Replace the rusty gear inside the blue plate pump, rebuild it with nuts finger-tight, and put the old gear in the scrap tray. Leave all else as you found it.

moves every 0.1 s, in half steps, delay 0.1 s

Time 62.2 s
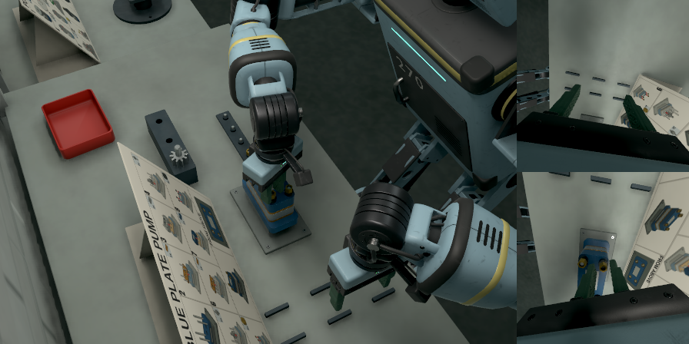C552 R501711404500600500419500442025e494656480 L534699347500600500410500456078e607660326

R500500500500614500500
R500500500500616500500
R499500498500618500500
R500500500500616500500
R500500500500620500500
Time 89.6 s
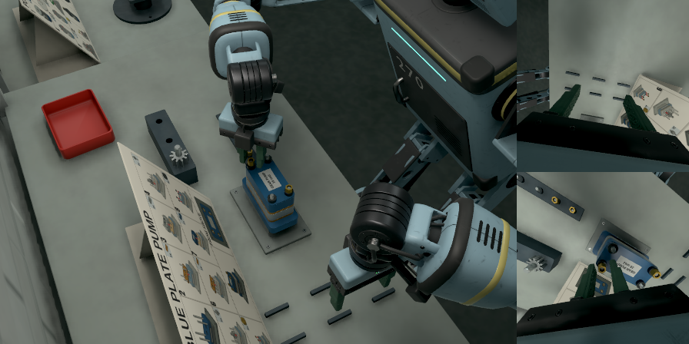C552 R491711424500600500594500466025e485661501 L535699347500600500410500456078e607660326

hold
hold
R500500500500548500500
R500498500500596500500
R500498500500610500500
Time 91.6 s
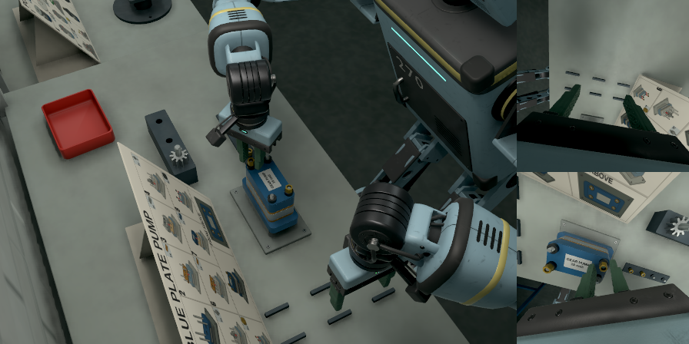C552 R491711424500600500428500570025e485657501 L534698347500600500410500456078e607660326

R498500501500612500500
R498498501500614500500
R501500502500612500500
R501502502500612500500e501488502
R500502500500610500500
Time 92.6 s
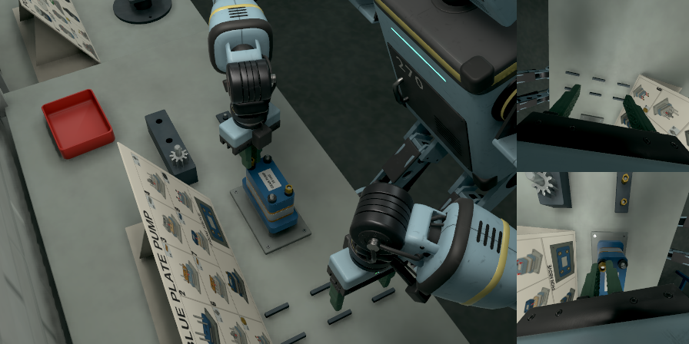C552 R491711424500600500577500564012e485654501 L534699347500600500410500456078e607660326

R503498501502500499500
hold
hold
R501498502500452500500
R501498502500404500500
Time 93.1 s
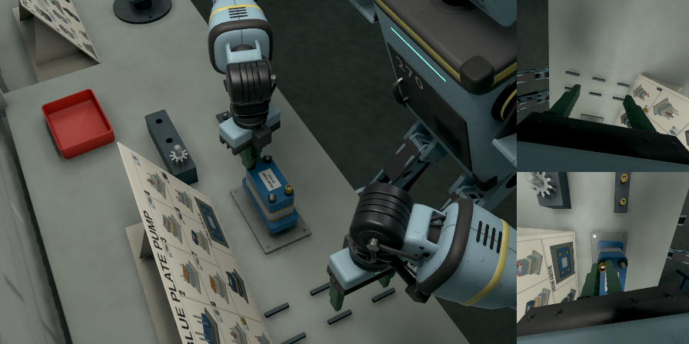C552 R491711424500600500568500573012e485654501 L534699347500600500410500456078e607660326

R503498501500386500500
R503498501500384500500
R503498501502386499500
R503498501502388499500e500502500
R503498501500386500500
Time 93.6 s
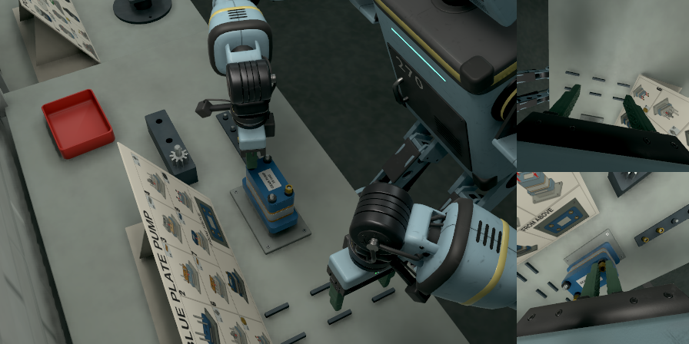C552 R491711424500600500470500595012e485656501 L534699347501600500410500456078e607660326

R502498499500384500500
R502498499500384500500
R502498499500386500500
R502498499500386500500
R502498499500386500500
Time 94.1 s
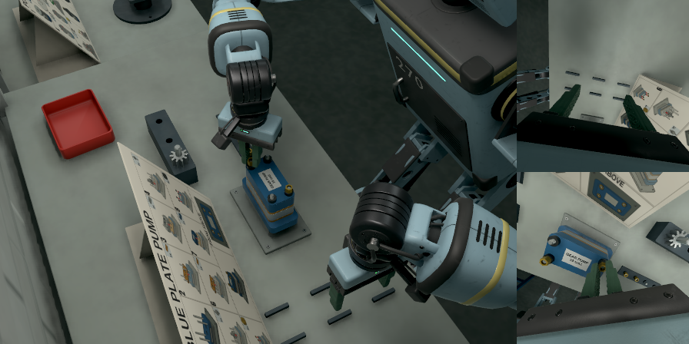C552 R490711424499600500402499518012e485659501 L534699347500600500410500456078e607660326

R502498499500388500500
R502498499500388500500e500498500
R503498501500386500500
R503498501500388500500
R503498501502388499500
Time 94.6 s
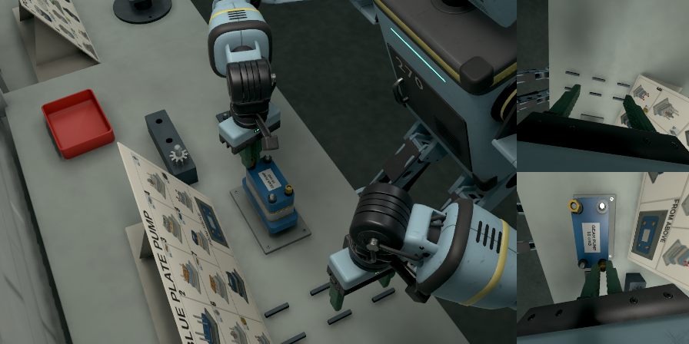C552 R490711424499600500437499423012e485660501 L534699347501600500410500456078e607660326

R503498501502386499500
R503500501500388500500
R503500501500388500500
R503500501502388499500
R503500501502388499500
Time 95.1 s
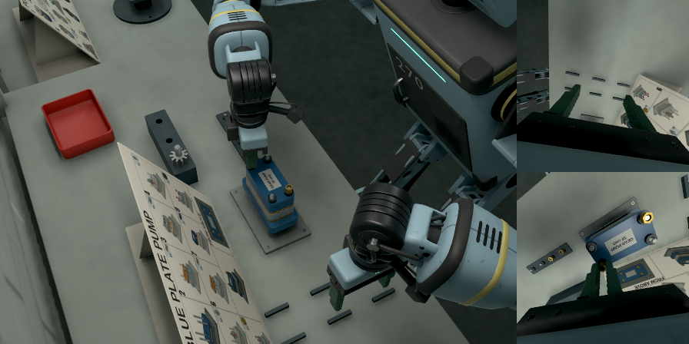C552 R491711424500600500538500408012e485661501 L534699347500600500410500456078e607660326

R503500501502390499500e501498497
R503500501500398500500
R503500501500418500514
R503500501502450499513
hold
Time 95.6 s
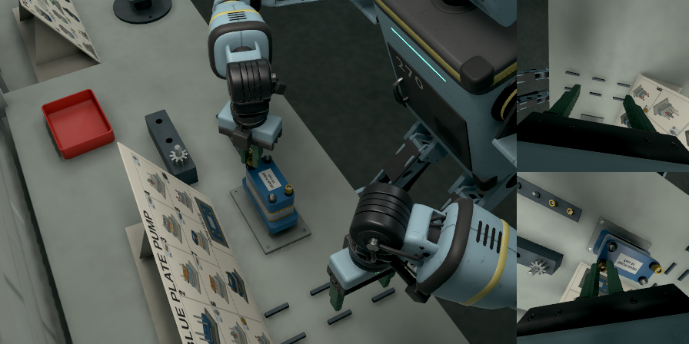C552 R491711424500600500593500464025e485662501 L534699347501600500410500456078e607660326

hold
hold
hold
R500500500500548500500
R500500500500594500500
R500500500500610500500
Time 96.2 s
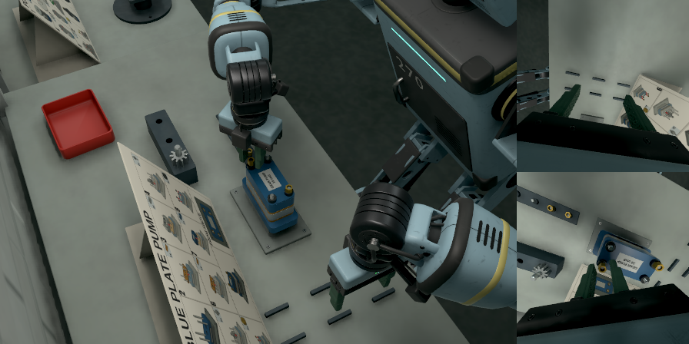C552 R491711424500600500576500435025e485662501 L535699347500600500410500456078e607660326

R500500500500614500500
R500500500500614500500e500492504
R501498502500612500500
R501498502500612500500
R500500500500612500500
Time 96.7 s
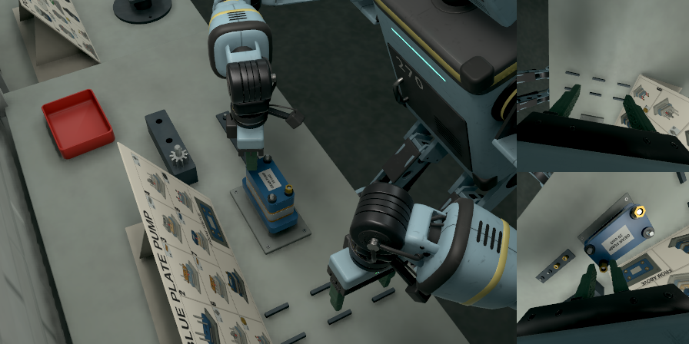C552 R491710424500600500480500402025e485660501 L535699347500600500410500456078e607660326

R499500498500614500500
R499500498500612500500
R500498500500612500500e501488502
R500498500500612500500
R500500500501612502500
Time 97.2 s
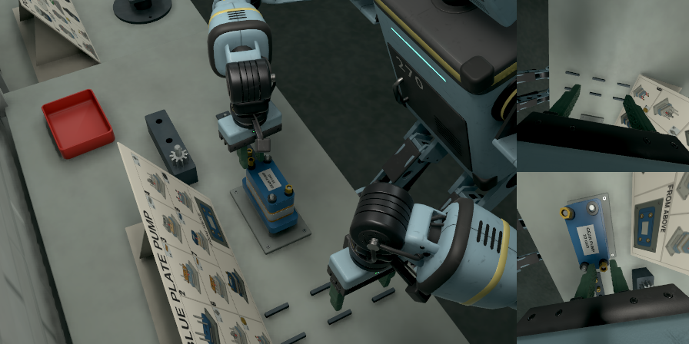C552 R491710424500600500405500470025e485658501 L534698347500600500410500456078e607660326

R500502500500614500500
R500500500500612500500
R500500500500612500500
R500500500500612500500
R501500502500612500500e501488502
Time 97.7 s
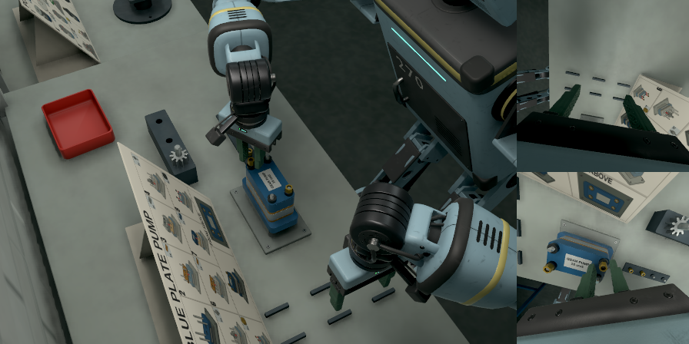C552 R491710424500600500428500570025e485658501 L534699347500600500410500456078e607660326

R500500500500612500500
R500500500500612500500
R500500500500612500500
R500500500500614500500
R500500500500612500500
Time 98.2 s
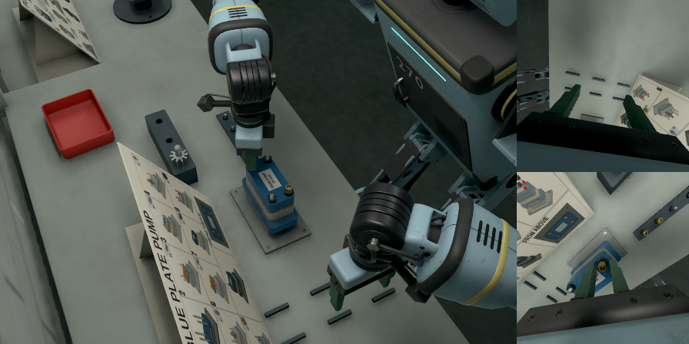C552 R491710424500600500527500596025e485655501 L534699347500600500410500456078e607660326

R500500500500600500500
R500500500500584500475e502486499
R500500500502550499500
R500500500502518499500
hold
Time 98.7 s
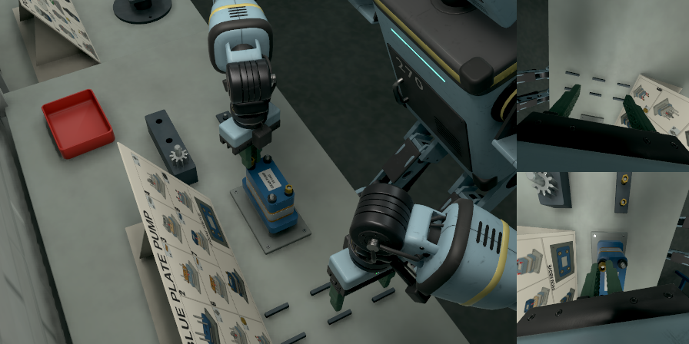C552 R491711424500600500577500563012e486653501 L534699347501600500410500456078e607660326

hold
hold
R503500501500450500500
R501500502500402500500
R501498502500386500500
R501498502500384500500
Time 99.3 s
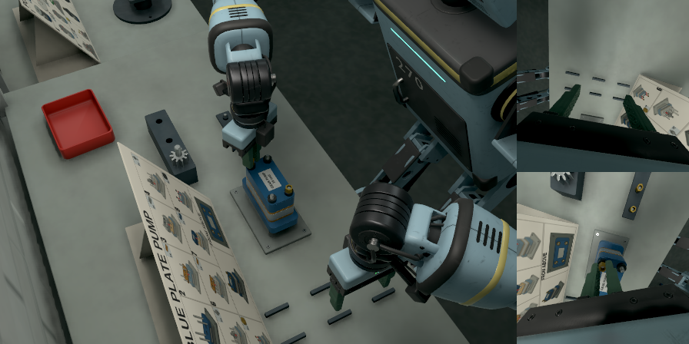C552 R491710424500600500541500591012e485655501 L534699347500600500410500456078e607660326

R501498502500384500500
R501498502500384500500
R500498500500384500500
R500498500500384500500e500502500
R502498499500386500500
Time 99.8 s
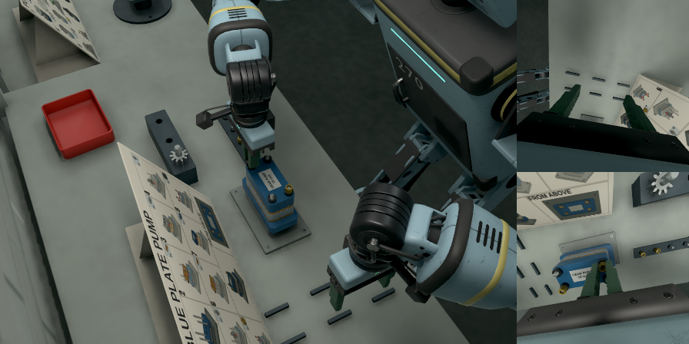C552 R491710424500600500437500578012e485657501 L534699347500600500410500456078e607660326

R502498499500386500500
R502498499500386500500
R502498499500384500500
R502498499500384500500
R502500499500384500500
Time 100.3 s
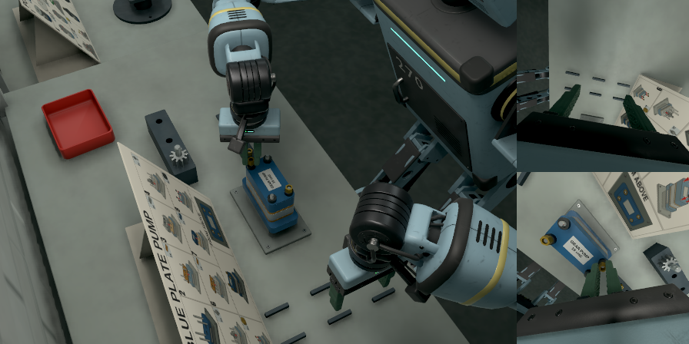C552 R490710424500600500402500480012e485659501 L534699347501600500410500456078e607660326

R502498499500384500500
R502498499500384500500e501496497
R502498499500386500500
R502498499500384500500
R502498499500384500500
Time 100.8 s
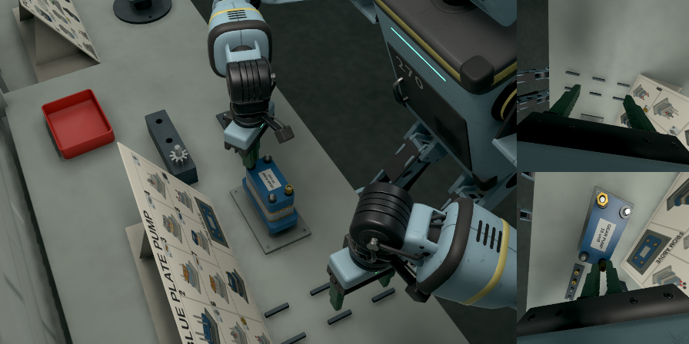C552 R490710424500600500472500404012e485660501 L534699347500600500410500456078e607660326

R502498499500384500500
R502498499500384500500
R503498501500386500500
R503498501500402500500
R503500501502418499500
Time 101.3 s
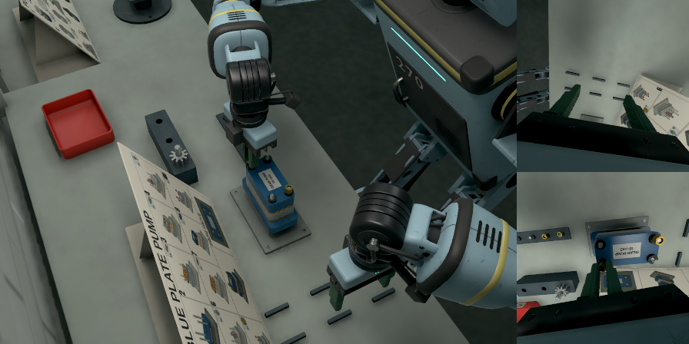C552 R491710424500600499571500430012e485662501 L534699347500600500410500456078e607660326

R503502501502452499500
hold
hold
R501492502
R501484502500502500500
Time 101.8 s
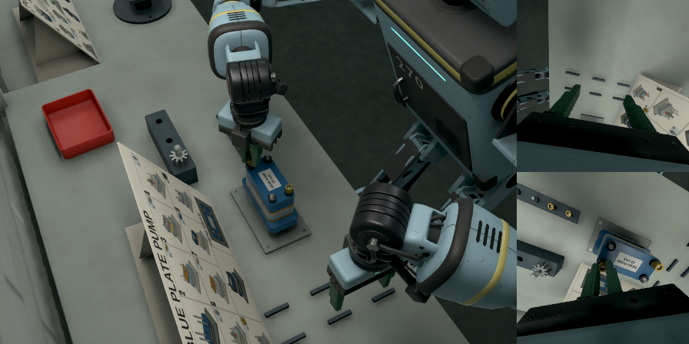C552 R491710424500600500588500453012e485662501 L534699347501600500410500456078e607660326

R499474509500516500500
R495472519500534500500
R489488546500560500500e491486545
R481512573500582500500
R476534593499594498500
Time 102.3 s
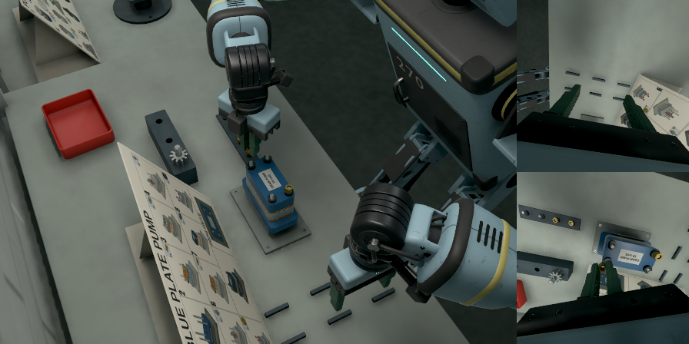C552 R489706431499600500568500426012e483659510 L535699346500600500410500456078e607660326

R474550604501598497500
R474554604502598499500
R473554602500598500500
R474558604500600500500e514522607
R475564601502598499500e521522595
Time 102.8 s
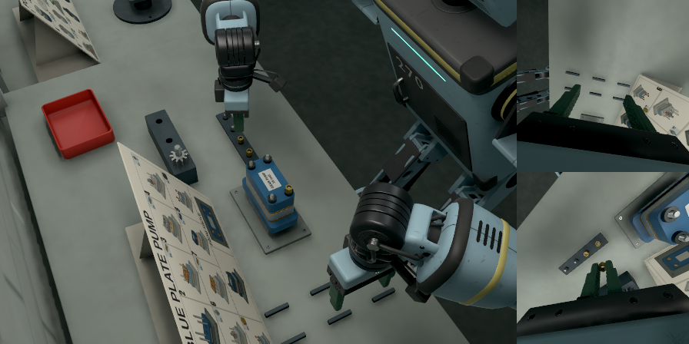C552 R482719459500600499482499402012e484666539 L534699347500600500410500456078e607660326

R480566582502598499500e522526578
R487564557500600500500e519528555
R493552531500598500500e511522532
R498534512500590500500
R499522503501570502500
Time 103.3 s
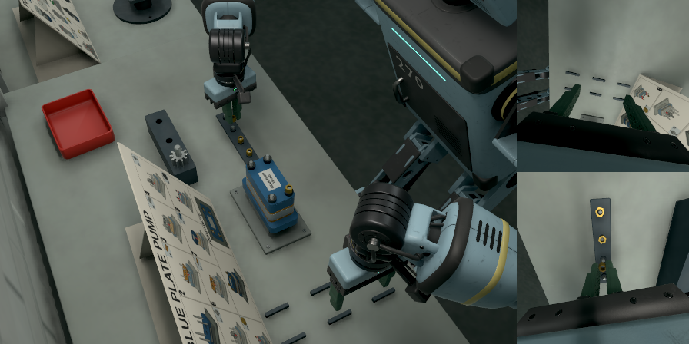C552 R479735476500600500410500456012e488673552 L534699347500600500410500456078e607660326

R499514498501544502500
R499506498500522500500
hold
hold
hold
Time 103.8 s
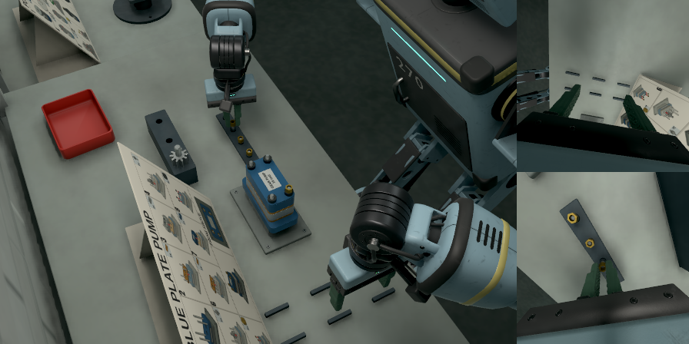C552 R478738476500600500401500483012e488674552 L534699347500600500410500456078e607660326

R500504500
R501508502
R501512502
R500516500
R500512500
R500506500
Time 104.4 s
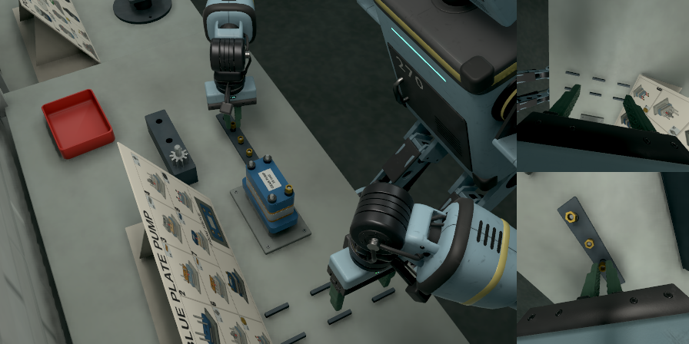C552 R479741476500600500401500483012e488675552 L535699347500600500410500456078e607660326

hold
hold
hold
R500500500500500500514
R500500500500500500510
hold
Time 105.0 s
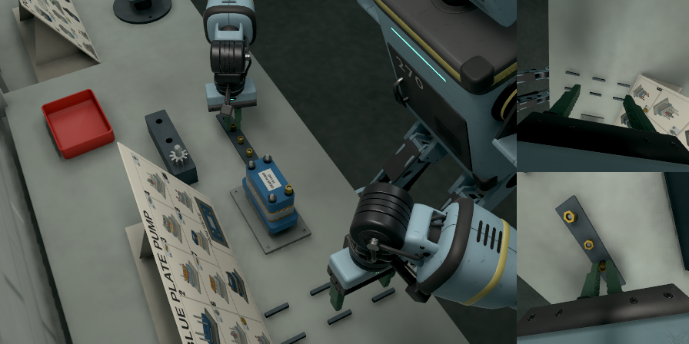C552 R478741476500600500401500483025e488675552 L534699347500600500410500456078e607660326

hold
R500490500
R500476500
R500454496500510500500
R505430487500526500500
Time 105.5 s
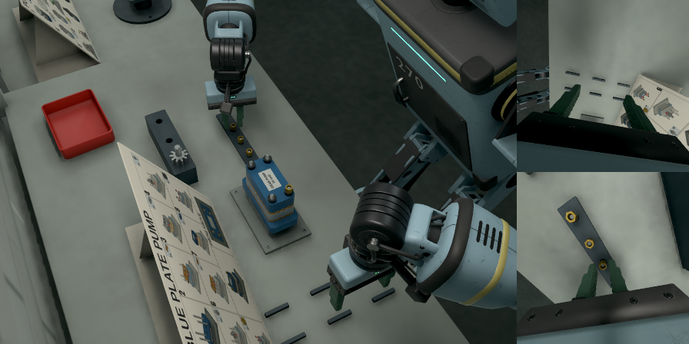C552 R478737476500600500401500484022e488673552 L534699347500600500410500456078e607660326

R515414468500544500500
R526410443500562500500e481458445
R537418422500574500500e478456422
R541430407500576500500
R544444399500576500500
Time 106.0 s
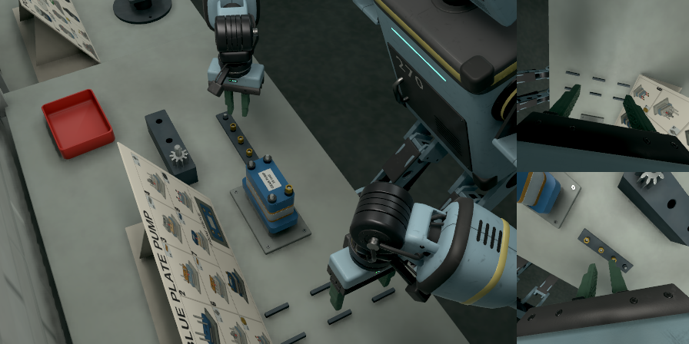C552 R485715462499600500407500536022e483663536 L535698347500600500410500456078e607660326

R547458396502578499500
R550466392499578498500
R552470391500578500500e511470387
R554472391500580500500e521468385
R555476388498580501500e531474383
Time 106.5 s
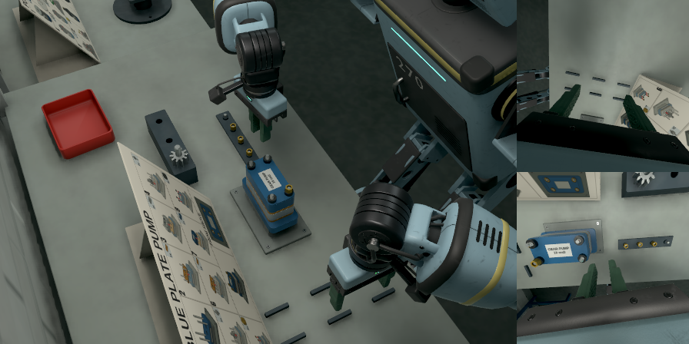C552 R498704432500600501455499589022e485656504 L534699347501600500410500456078e607660326

R551488394498578501500e535482398
R542506409500578500500
R529522434500578500500
R514528466498576501500
R502526490498564501500
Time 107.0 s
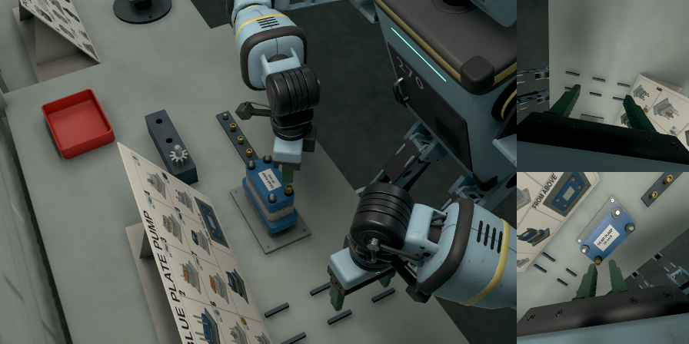C552 R510705408500600501527499596022e493654483 L535699347501600500410500456078e607660326

R499520498498546501500
R500510500500526500500
R500502500500512500500
R500500500
hold
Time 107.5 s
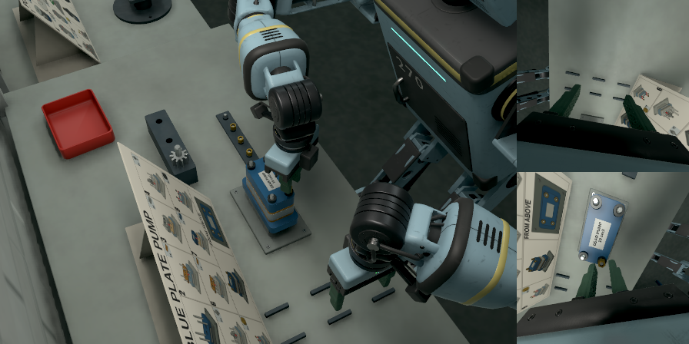C552 R510708408500600500555500583022e492655483 L535699347500600500410500456078e607660326

hold
R498504501500498500500
R496508500
R497514499
R500516500
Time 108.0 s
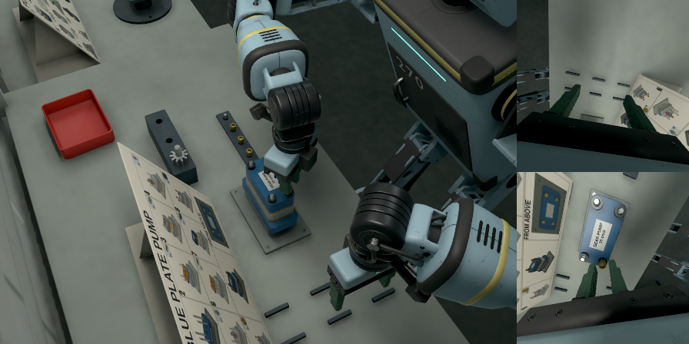C552 R509710408500600500555500584022e492656483 L534699347500600500410500456078e607660326

R500514500
R498508501
hold
hold
R500500500500500500478
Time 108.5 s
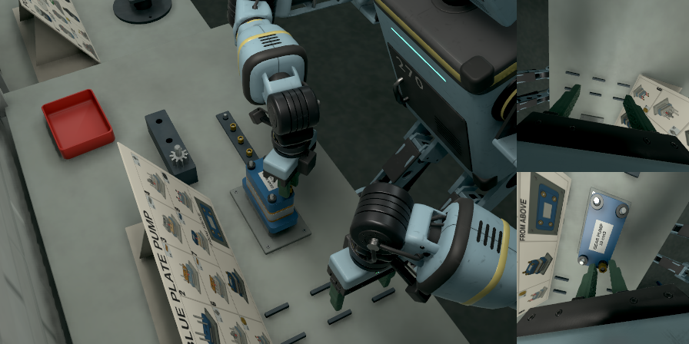C552 R509712408500600500555500584022e492657483 L534699347500600500410500456078e607660326

hold
hold
hold
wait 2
R500500500500450500500
R500500500500402500500
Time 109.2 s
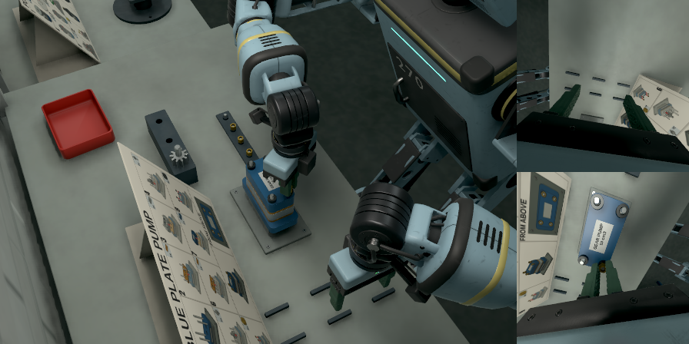C552 R509712408500600500542500591012e492657483 L534699347500600500410500456078e607660326

R500500500500386500500
R500500500500384500500
R501500502500384500500
R501500502500386500500
R501500502500386500500
